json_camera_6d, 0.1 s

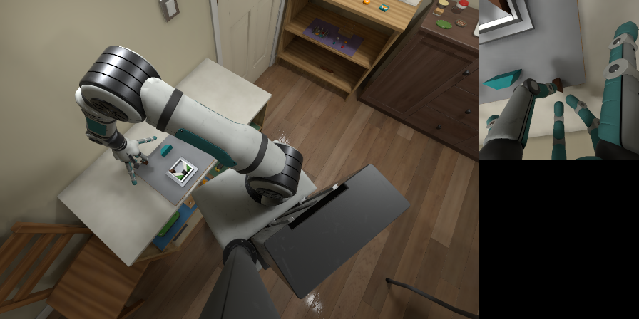R -460 -3 876, 0 36 93, -97 -22 9, 23, tips 0 -20 147, 111 -36 131, 12 16 147, -12 16 147, -112 -36 130. Camera 895, 0 -36 -93
{"arm": {"position": [-0.460, -0.003, 0.876], "rotation": [-0.237, 0.907, -0.348, -0.972, -0.220, 0.086], "gripper": 0.023, "thumb": [0.000, -0.020, 0.147], "index": [0.111, -0.036, 0.131], "middle": [0.012, 0.016, 0.147], "ring": [-0.012, 0.016, 0.147], "little": [-0.112, -0.036, 0.130]}}

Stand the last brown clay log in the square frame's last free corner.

{"arm": {"position": [-0.459, -0.003, 0.877], "rotation": [-0.238, 0.907, -0.348, -0.971, -0.222, 0.086], "gripper": 0.023, "thumb": [0.000, -0.020, 0.147], "index": [0.113, -0.037, 0.129], "middle": [0.011, 0.016, 0.146], "ring": [-0.012, 0.016, 0.147], "little": [-0.114, -0.037, 0.128]}}
